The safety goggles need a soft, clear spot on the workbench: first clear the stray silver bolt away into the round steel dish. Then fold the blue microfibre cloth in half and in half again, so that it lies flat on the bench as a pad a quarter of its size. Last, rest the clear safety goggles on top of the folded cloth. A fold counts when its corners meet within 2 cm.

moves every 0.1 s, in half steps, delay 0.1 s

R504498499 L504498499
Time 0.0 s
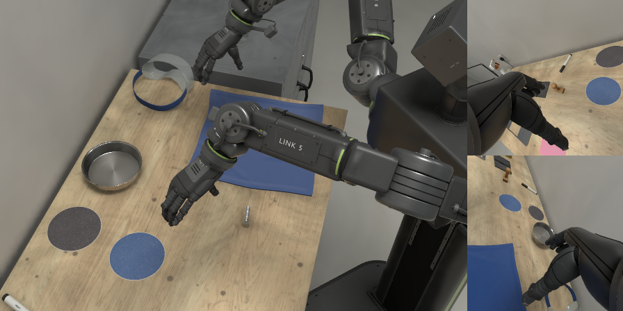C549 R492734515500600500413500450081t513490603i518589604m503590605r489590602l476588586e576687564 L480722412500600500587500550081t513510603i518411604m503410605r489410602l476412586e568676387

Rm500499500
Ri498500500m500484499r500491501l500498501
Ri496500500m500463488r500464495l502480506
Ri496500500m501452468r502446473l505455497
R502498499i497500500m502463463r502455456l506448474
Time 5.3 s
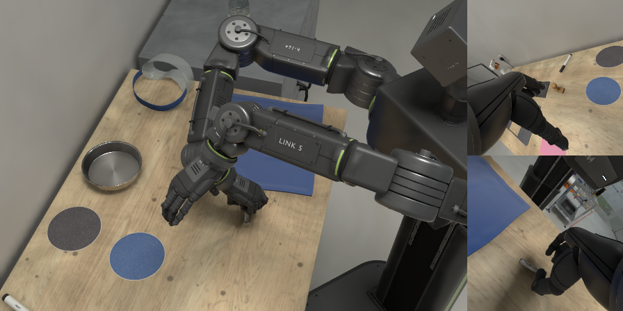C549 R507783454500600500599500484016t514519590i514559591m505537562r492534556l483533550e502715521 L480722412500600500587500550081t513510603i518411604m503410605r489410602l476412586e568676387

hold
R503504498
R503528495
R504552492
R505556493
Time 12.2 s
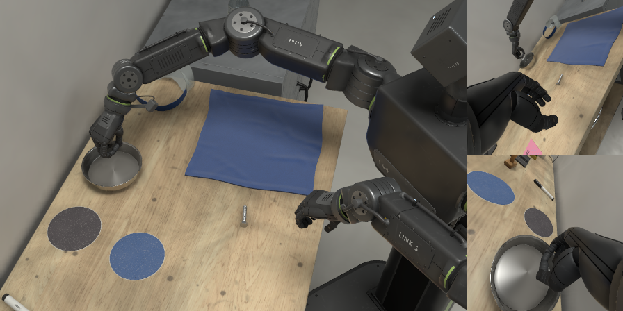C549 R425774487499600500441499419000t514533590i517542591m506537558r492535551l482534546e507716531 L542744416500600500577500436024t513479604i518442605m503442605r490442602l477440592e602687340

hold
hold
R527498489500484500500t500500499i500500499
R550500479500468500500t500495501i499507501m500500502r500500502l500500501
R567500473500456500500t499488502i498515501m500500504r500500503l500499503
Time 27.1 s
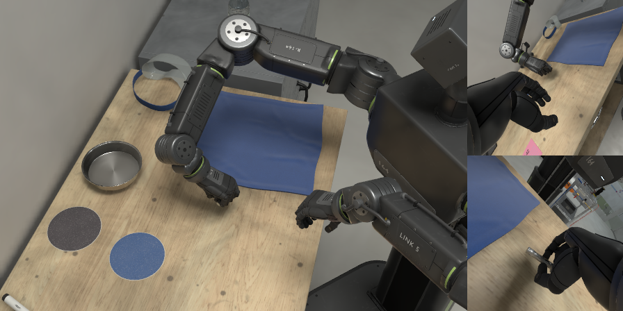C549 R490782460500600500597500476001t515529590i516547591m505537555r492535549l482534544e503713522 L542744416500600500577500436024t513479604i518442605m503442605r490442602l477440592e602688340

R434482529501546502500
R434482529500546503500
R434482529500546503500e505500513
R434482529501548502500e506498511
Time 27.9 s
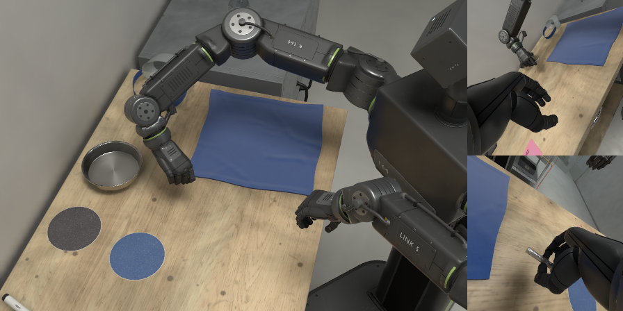C549 R465777471500600500568500427001t515529590i516547591m505537555r492535549l482534544e505713526 L542744416500600500577500436024t513479604i518442605m503442605r490442602l477440592e602688340

R434492529501546502500
R434492529500548503500
R433494527500548503500
R433494527501548502500
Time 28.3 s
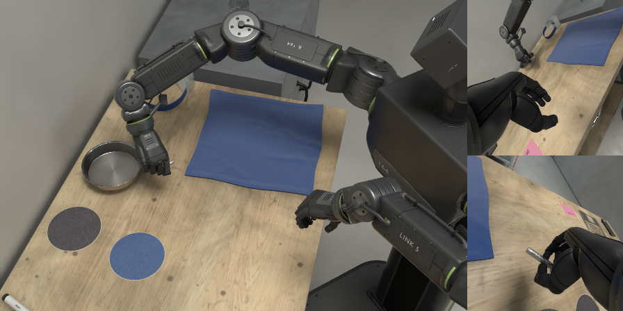C549 R452775476500600500545500411001t515529590i516547591m505537555r492535549l482534544e504715526 L542744416500600500577500436024t513479604i518442605m503442605r490442602l477440592e602688340

R434496526501548502500
R434496526501548502500e491522482
R434496529501548502500
R434496529501546502500
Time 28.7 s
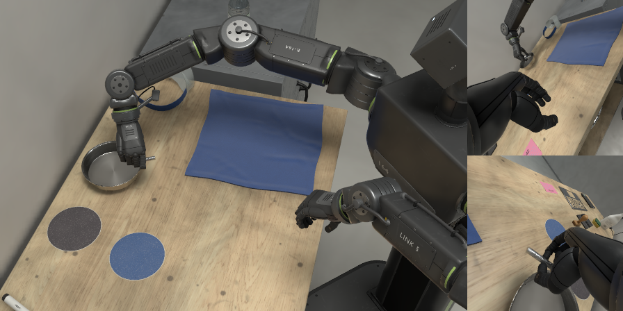C549 R440775481501600500517500401001t515529590i516547591m505537555r492535549l482534544e503718522 L542744416500600500577500436024t513479604i518442605m503442605r490442602l477440592e602688340

R434496529500546503500
R433496527500546503500
R448496521501538502500
R470498511501522502500
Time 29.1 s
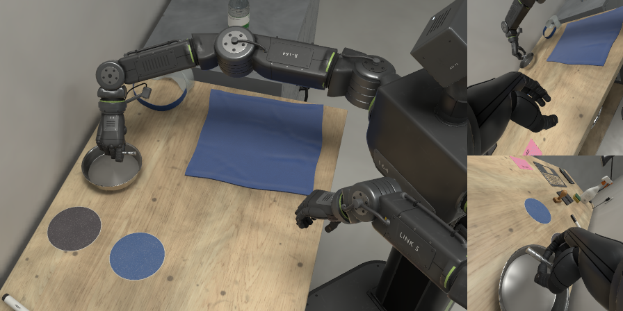C549 R429774486500600499492499400001t515529590i516547591m505537555r492535549l482534544e501721517 L542744416500600500577500436024t513479604i518442605m503442605r490442602l477440592e602688340

hold
hold
hold
hold
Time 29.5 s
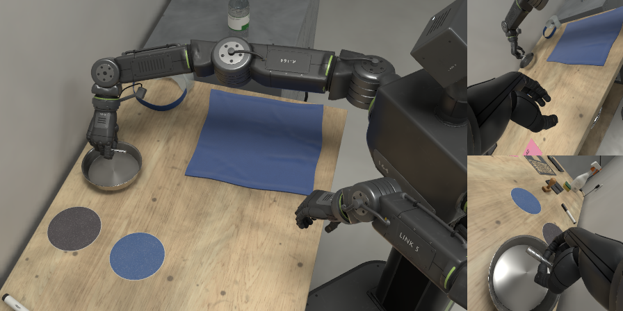C549 R425774487500600500483500402001t515529590i516547591m505537555r492535549l482534544e500723512 L542744416500600500577500436024t513479604i518442605m503442605r490442602l477440592e602688340

hold
R506496498
R508496497
hold
hold
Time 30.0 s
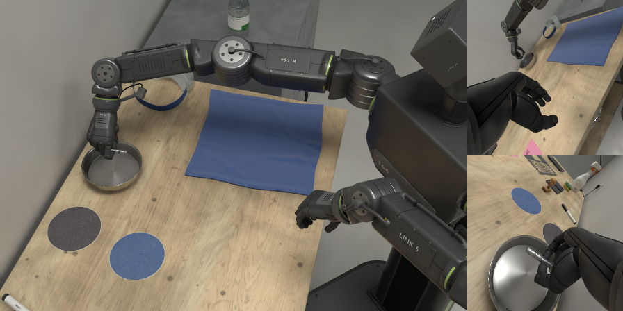C549 R425774487500600500483500401001t515529590i516547591m505537555r492535549l482534544e500722513 L542744416500600500577500436024t513479604i518442605m503442605r490442602l477440592e602688340

hold
R506502498500504500500
R506524498500516500500
R506548501500530500500e515516552 Le497504500
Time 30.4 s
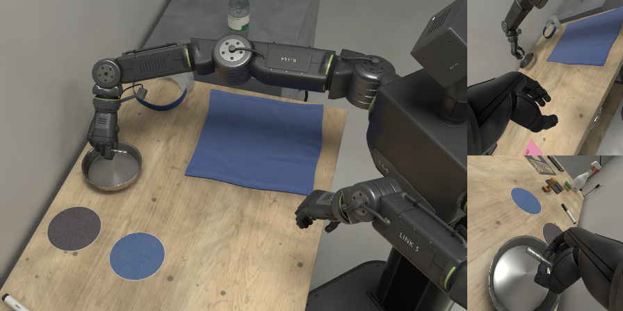C549 R425775487500600500482500402001t515529590i516547591m505537555r492535549l482534544e500722514 L542744416500600500577500436024t513479604i518442605m503442605r490442602l477440592e602688340

R506564501500540500500
R504566502498542501500
R504558499498530501500
R504546499t501504499i500496498r500501499l500501499
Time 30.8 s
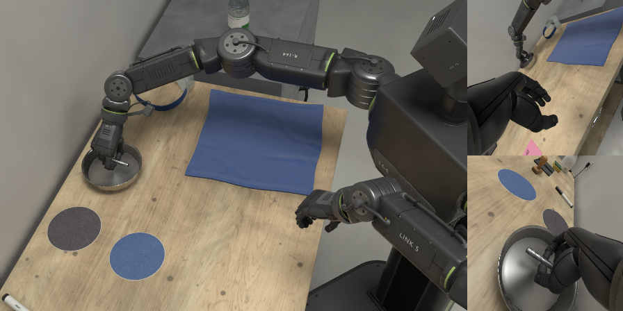C549 R425786487500600500460500408001t515529590i516547591m505537555r492535549l482534544e503725522 L542744416500600500577500436024t513479604i518442605m503442605r490442602l477440592e602688340

R503526498501506502500
hold
hold
hold
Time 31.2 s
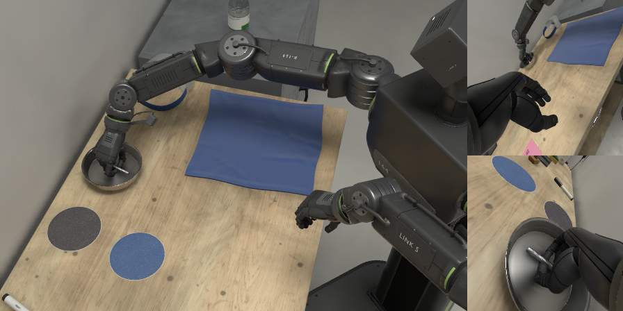C549 R425791487500600500456500410001t515529591i516547591m505537555r492535548l482535543e503727524 L542744416500600500577500436024t513479604i518442605m503442605r490442602l477440592e602688340

hold
hold
R503498500
hold
R503496500
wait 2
Rt500502499i500498499
Rt500501500i500499500
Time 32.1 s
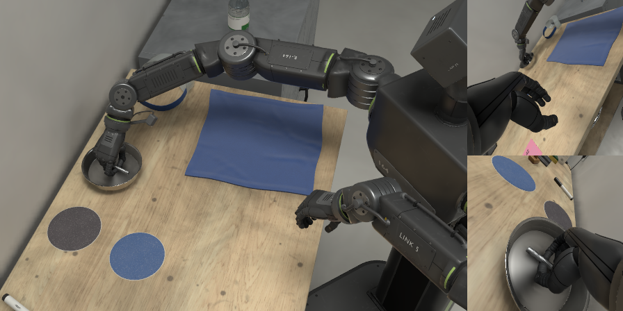C549 R425791487500600500456500410001t515529591i516547591m505537555r492535548l482535543e503727524 L542744416500600500577500436024t513479604i518442605m503442605r490442602l477440592e602688340

Rt500499500i500501500
Rt500498500i500502500
Rt500497500i500503500
Rt500497500
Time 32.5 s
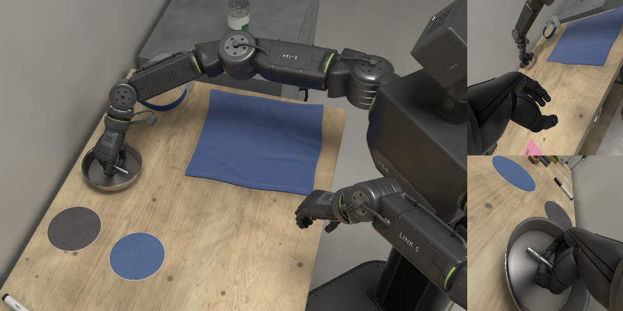C549 R425791487500600500456500410004t515527591i515549592m505537555r492535548l482535543e503727524 L542744416500600500577500436024t513479604i518442605m503442605r490442602l477440592e602688340

Rt500492500i499509500m500499503r500499502l500500501
Rt499492500i498511500m500500505r500497503l500500503
Rm500500505r500499505l500498504
Rm500500505l500499502
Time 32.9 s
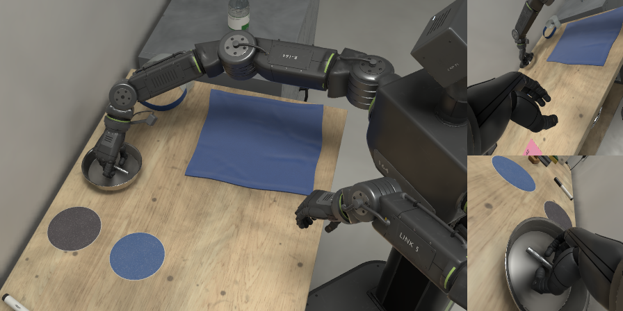C549 R425791487500600500456500410017t514519591i514559592m505537559r492533551l482534546e503727524 L542744416500600500577500436024t513479604i518442605m503442605r490442602l477440592e602688340

Rr500500502l501498503
Rr500500502
hold
Rr500500502l500500501
Rl500500501
hold
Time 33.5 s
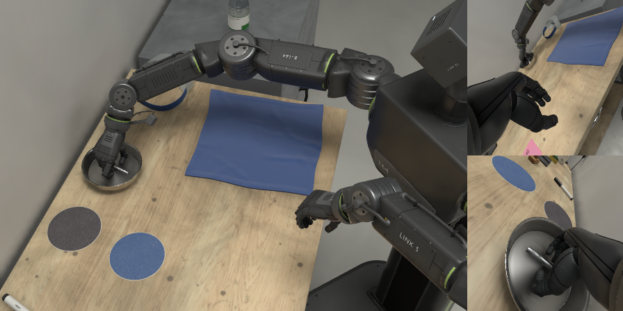C549 R425791487500600500456500410019t514518591i514561592m505537562r492533555l482532549e503727524 L542744416500600500577500436024t513479604i518442605m503442605r490442602l477440592e602688340

R504494499
R504486499
R503470500
R503450500
R502430499
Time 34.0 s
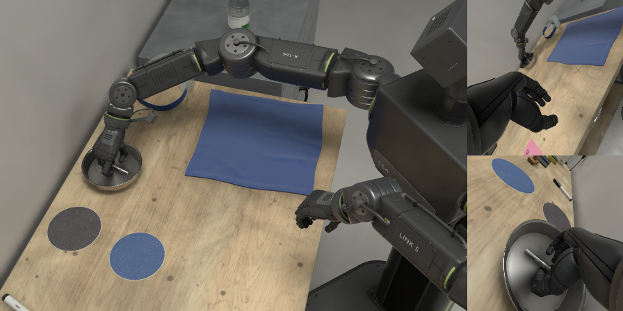C549 R425787487500600500456500410019t514518591i514561592m505537562r492533555l482532550e504725525 L542744416500600500577500436024t513479604i518442605m503442605r490442602l477440592e602688340

R503416498
R504426499
R504454499
hold
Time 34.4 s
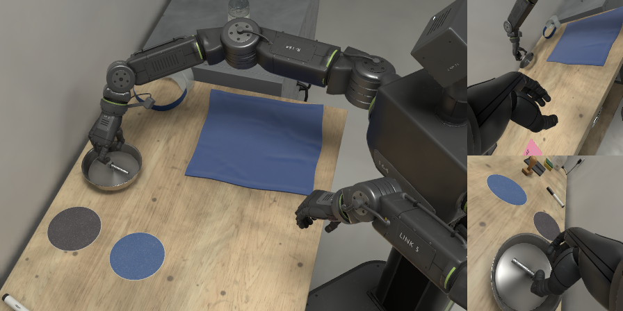C549 R425775487499600500456500410019t514518591i514561592m505537562r492533555l482532550e505720527 L543744416500600500577500436024t513479604i518442605m503442605r490442602l477440592e602688340

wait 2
R504498499
Ri500501501m500500501
Rt500496506i500507508m500501510r500499504l500500501
Rt500486512i501517513m499508527r499502523l501497510
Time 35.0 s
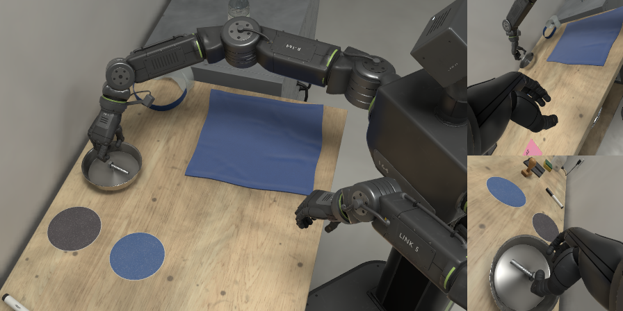C549 R425774487500600500456500410019t514518591i514561592m505537562r492533555l482532550e505720527 L542744416500600500577500436024t513479604i518442605m503442605r490442602l477440592e602688340

Rt501477512i502521511m498532540r497523543l499509533
Rt501476507i504518505m498550533r497552542l495536540
Rt499484501m499539518r499552525l493555526
Rt498493499i502506499m500524502r500532506
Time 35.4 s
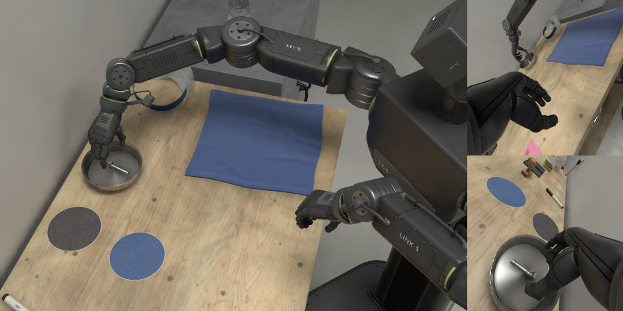C549 R425774487500600500456500410073t515493604i516585605m503572606r489564602l480550589e505720527 L542744416500600500577500436024t513479604i518442605m503442605r490442602l477440592e602688340

Ri501503499m500511499r501514498l499523495
Rr500507499l500509495
R517496499500498500500t499505501i500493501m500494500r500497499l501489503 L504506515500508500500
R541498501500494500500t500511501i500487501m500488500r500489500l500488503e521488537 L502520542500522500500
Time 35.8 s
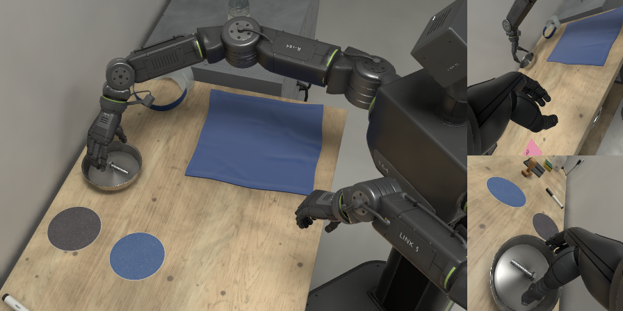C549 R425774487500600500456500410081t513490603i518589604m503589605r490588602l477583588e505720527 L542744416500600500576500436024t513479604i518442605m503442605r490442602l477440592e602688340

R564498501500492500500t500513501i500485501l500488503 L500532568500534500500
R576500504500490500500t500512500i500488500m500489500r500489500l500489500 L501538583500540500500
R581500503499488498500t500511500i500489500m500488500r500489500l500491500 L503538584500540500500e418516541
R581500503499488498500t500512500i500489500m500488500r500489500l500496500 L501538583501540502500e421520545
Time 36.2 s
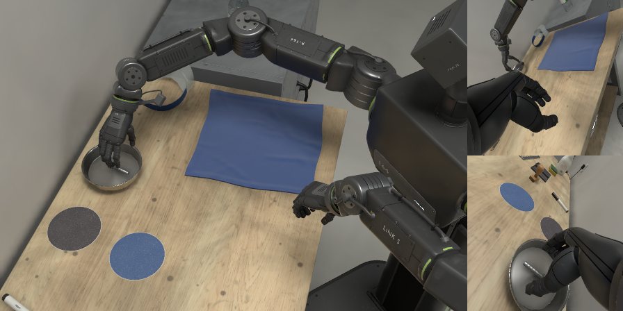C549 R435774487499600501460500408057t513504605i517572605m503574605r490574602l477567592e511718539 L542749428500600500562499422024t513479604i518442605m503442605r490442602l477440592e589690346

R581498500499488498500t500512500i500489500m500488500r500488500l500497500 L502538580501542502500e422526546
R581498500500488500500t500510500i500495500m500495500r500495500 L502538580503542500500e423534550
R578498500500488500500t500503500i500496500m500495500r500495500 L502536580503542500500
R580500501499488498500t500503500 L502536580501542502500
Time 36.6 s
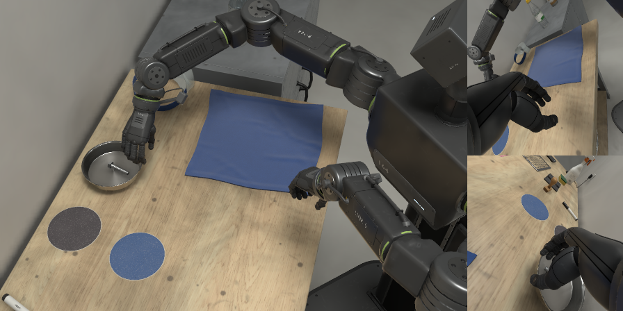C549 R449775488499600500467500406032t513517605i517561605m503562606r490563602l477563592e519719548 L542756442500600500541500409024t513479604i518442605m503442605r490442602l477440592e575695354

R580500501499488498500t500503499i500496499 L502536580501542502500
R580500501499488498500t500502500i500499500 L502538580500542500500
R580498501499488498500 L502538580500540500500
R580498501500488497500 L502538580501540502500
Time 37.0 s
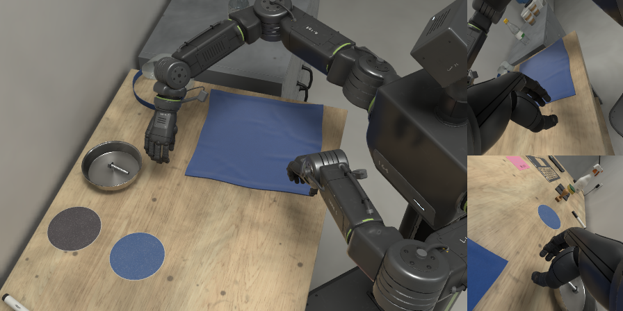C549 R461775488499600500473500404027t513519604i517558605m503560605r490560602l477562592e525721554 L541762454500600500519500402024t513479604i518442605m503442605r490442602l477440592e566701362

R577504501502490499500 L503540582501540502500
R572514502502490499500 L501546583501542502500e452590578
R558528500500492500500 L501558573501536502500e462608571
R538542500499494498500 L502574554501528502500e478622556
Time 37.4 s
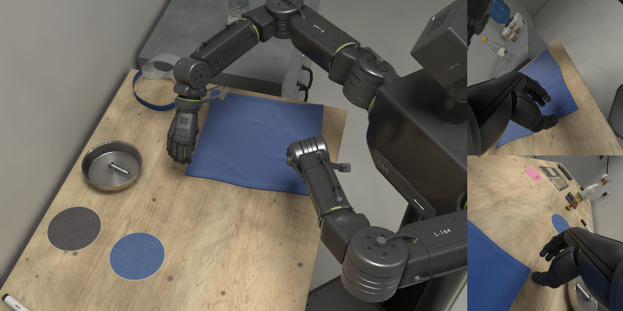C549 R475777488499600500479500402028t513519605i517559605m503560605r490560602l477562592e534724560 L541770471500600499491499400024t513479604i518442605m503442605r490442602l477440592e555718379

R520552500 L502584532501516502500e494622538
R509554498 L503588513e507618522
R506550498 L502576503e516602508
R504542499 L504558499e515572506
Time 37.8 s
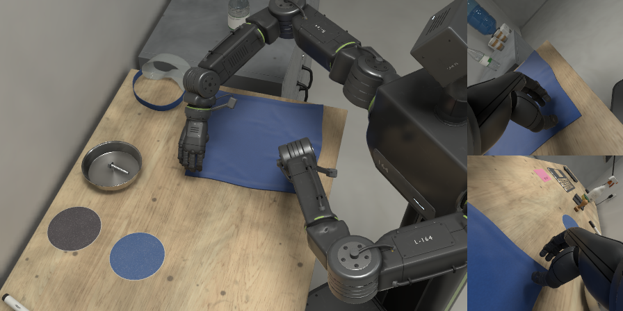C549 R478784488500600500481500402028t513519605i517559605m503560605r490560602l477562592e534725560 L541783477501600500481500402024t513479604i518442605m503442605r490442602l477440592e554734383

R503530500 L504534499e509542505
L504516499
R503504500
hold
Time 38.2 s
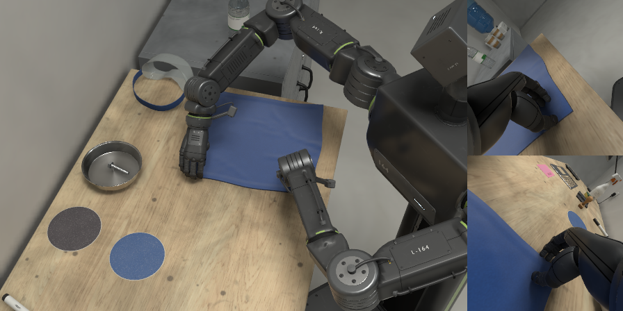C549 R478790488500600500481500402028t513519605i517559605m503560605r490560602l477562592e532725560 L541790477500600500481500402024t512479604i518443605m503443605r490442602l477440592e556744384

Ri500501500
hold
Rt500505500i500495500m500495500r500494500l500496500 Lt500496500i500504500m500504500r500505500l500505500
hold
Rt500505500i500494500m500495500r500494500l500496500 Lt500495500m500504500r500505500l500505500
Rt500506500i500494500m500495500r500494500l500495500 Lt500496500i500504500m500504500r500505500l500506500
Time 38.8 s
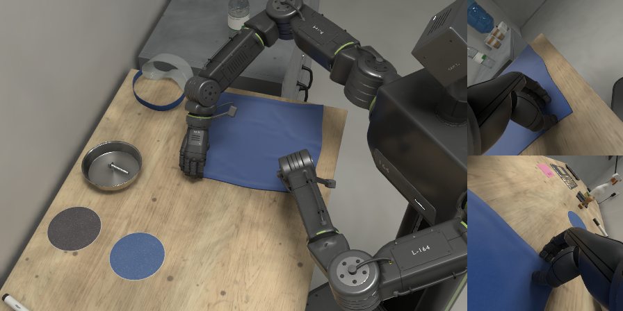C549 R478790488500600500481500402022t513521605i517555606m503556605r490555602l477559592e532725560 L541790477500600500481500402019t512477604i517445605m503445605r490446602l477444592e556744384

Ri500494500m500495500r500494500l500495500 Lt501496500i500504500m500504500r500505500l500506500
Rt500506500i500494500m500495500r500494500l500495500 Lt501495500i500504500m500504500r500505500l500506500
Rt500507499i500494499m500495500r500494500l500495500 Lt501495500i500504500m500504500r500505500l500506500
Rt500507499i500494499m500495500r500494500l500495500 Lt501495500i500504500m500504500r500505500l500506500
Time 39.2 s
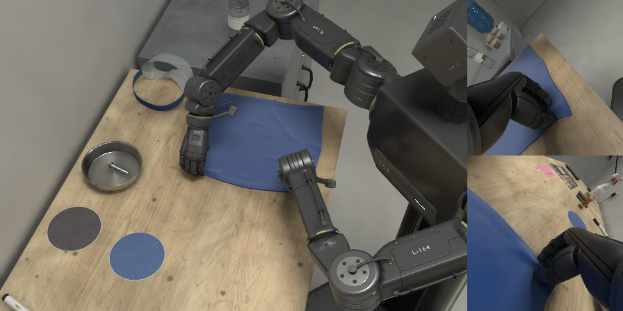C549 R479790488500600500481500402012t513525605i517549606m503550605r490549603l477553592e532725560 L541790477500600500481500402012t512474605i517449605m503449605r490451602l477451592e556744384

Rt500507499i500494500m500495500r500494499l500494500 Lt500494499i500504500m500504500r500506500l500506500
Rm500496500r500494499l500494500 Lt500494499i500505500m500504500r500506500l500506499
Rt500506500i500494499m500495500r500494500l500494500 Lt500494500i500505500m500504500r500506500
Rt500501499i500493498m500495500l500494500 Li500505500m500504500r500505500
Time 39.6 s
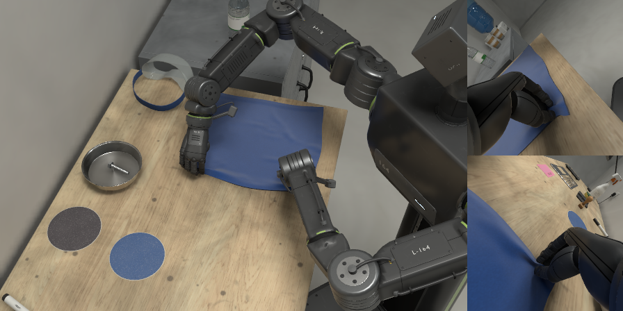C549 R478790488500600500481500402004t513528605i517544606m503545605r490542602l477546592e532725560 L541790477500600500481500402004t512470604i517454606m503454605r489458603l476458592e556744384

Rm500495500l500494500 Lt501494500i500506499m500505500
Rm500494499 Lt501498499i500507498m500505500
Rt501512497m500498498 Li500503499m500506500
Rt501520495i499493497m501498498 Lt501494499i500503499m500503499
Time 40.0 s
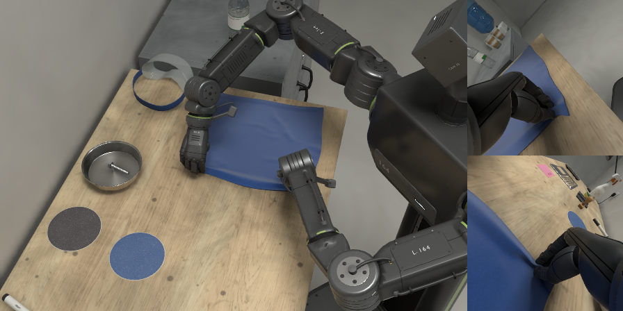C549 R478790488500600500481500402003t513526605i518541605m503541606r490538603l476540592e532725559 L541790477500600500481500402001t512470605i518456606m503457606r489462603l476460591e556744384

Rt502525492i499490496m501497497 Lt501487496i499506498m500502498
Lt502480493i499509496m501503497
Ri498488495 Lt503476491i499512495m501505497
Rm500494497
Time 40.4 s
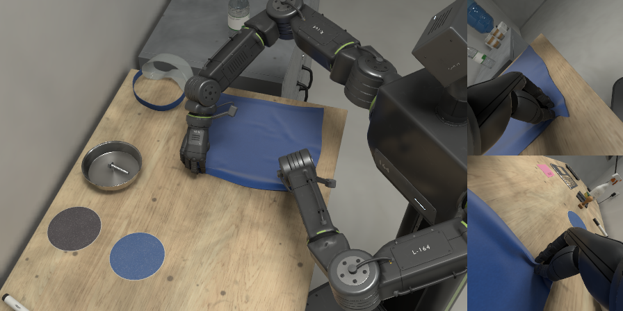C549 R478790488500600500481500402001t514529605i520542606m503543605r490538603l476540592e532725560 L541790477500600500481500402000t512469605i518456606m503457605r489462603l476460591e556744384

R503494498 L500496497e501506502
R505476496 L498478497e500500500
R505452483t502522492 L495454487e500490490
R503428468i497488495 L491430469e500472477
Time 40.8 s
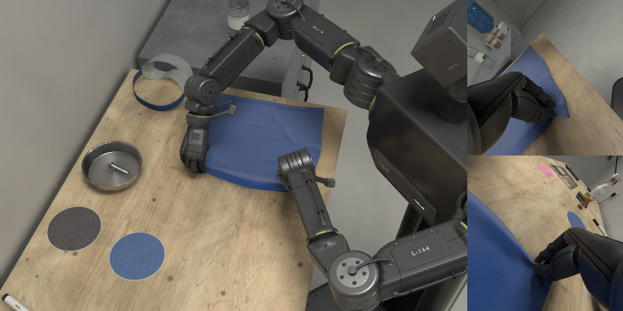C549 R479788488500600500481500402000t513530605i520543606m503543605r490538603l476540592e533725560 L540788476500600500481500402000t512467605i520457606m504456606r489462603l476460591e556744383

R503430462 L494432464e502472470
R501454472 L497456474e501478482
Rt502522491m501493497 L501482489
hold
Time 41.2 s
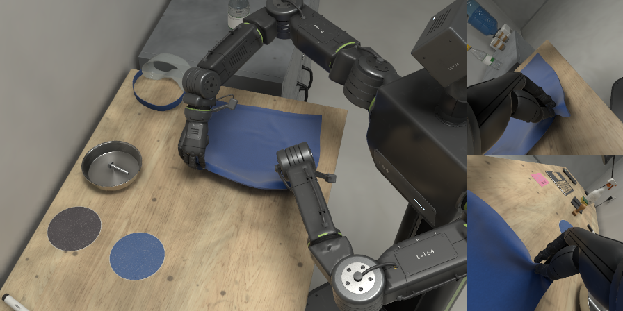C549 R478778482500600500481500402000t513531605i521542606m502543605r490538603l476540592e531724559 L539778471500600500482500402000t512467605i520457606m504456606r489462603l476460591e556739379

hold
Ri495488495
hold
hold
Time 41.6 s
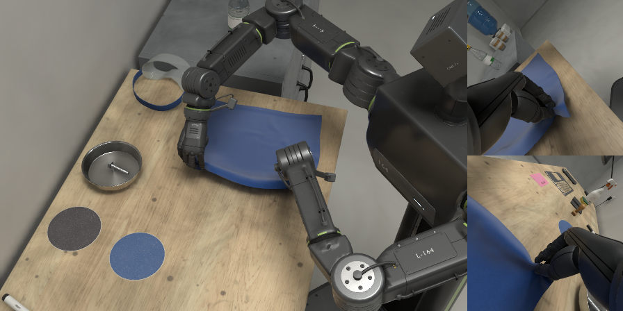C549 R478778483500600500481500402000t511531605i517543606m502543606r490538603l476540592e531724559 L539778471500600500481500402000t512467605i520457606m504456606r489462603l476460591e556739379

R503500498i499486494
hold
hold
hold
hold
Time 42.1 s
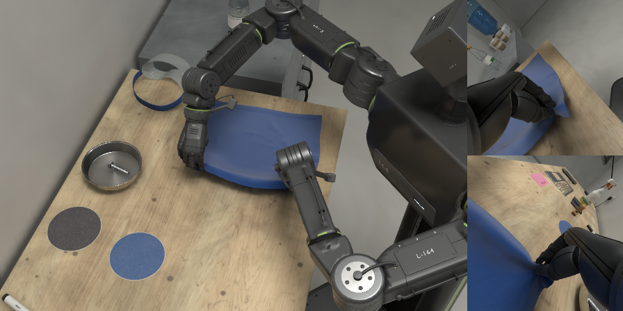C549 R478778483500600500481500402000t511531605i518543606m502543606r490538603l476540592e531724559 L539778471500600500481500402000t512467605i520457606m504456606r489462603l476460591e556739379

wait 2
R491494466 L491496466
R478492433 L478492433
R470490407 L470490407
R468490401e427470430 L467490399
R469488402 L469490402
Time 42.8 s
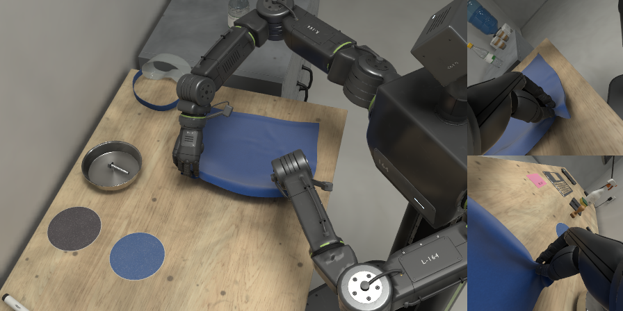C549 R474778472501600500481500402000t511531605i518543606m502543606r490538603l476540592e521720550 L535777460500600500482500402000t512467605i520457606m504456606r489462603l476460591e561739370

R469486405 L469488405
R470486404 L470488407e528472445
R469488402 L469490405e526466449
R468488401 L469490402e527462451
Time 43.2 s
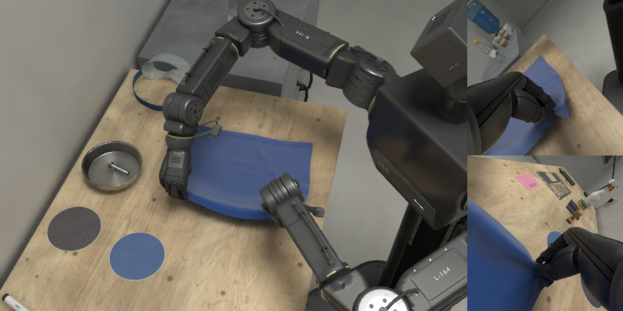C549 R469776455501600500482500402000t511531605i518543606m502543606r490538603l476540592e510716536 L529776444500600500481500402000t512467605i520457606m504456606r489462603l476460591e566736360

R468488401 L468490401e525468460
R469488402500498503500 L469488402e524466463
R469488402 L469488405500498500500e523458467
R469486402 L469490405e521452471
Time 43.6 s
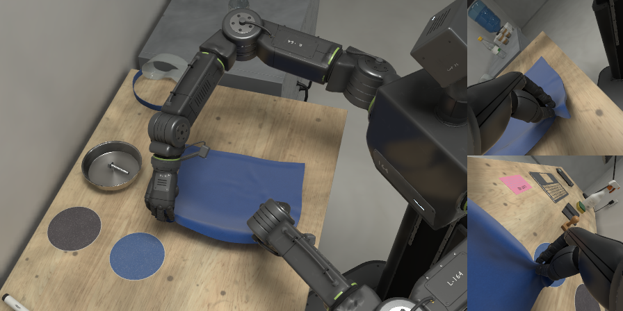C549 R462774438501600500482501402000t511531605i518543606m502543606r490538603l476540592e502714520 L523774426500600500482500402000t512467605i520457606m504456606r489462603l476460591e571730352

R471486408 L470488409e518462478
R481490436 L481492436e510478487
R493494468 L493496468
hold
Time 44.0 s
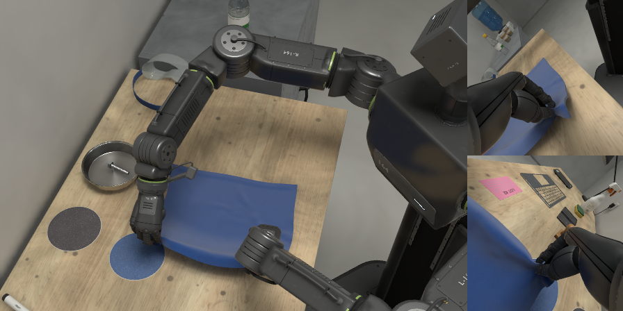C549 R458773423500600501483501402000t511531605i518543606m502543606r490538603l476540592e499714508 L518773412500600501482501402000t512467605i520457606m504456606r489462603l476460591e573725349

R501496502
hold
hold
hold
